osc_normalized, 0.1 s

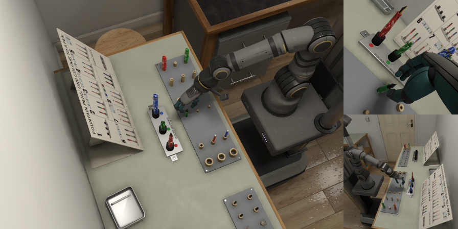R 457 -49 929, 0 0 -100, 100 1 0, 28, tips 13 19 104, 17 59 105, 4 61 105. Base. Camera 776 476 2148, -19 -39 -90, -92 38 3

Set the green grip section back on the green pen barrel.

[-0.001, 0.000, -0.043, 0.000, 0.000, 0.000, 0.26, 0.000, 0.000, 0.000, 0.000, 0.000, 0.000, 0.000, 0.000, 0.000, 0.000, 0.000, 0.000]
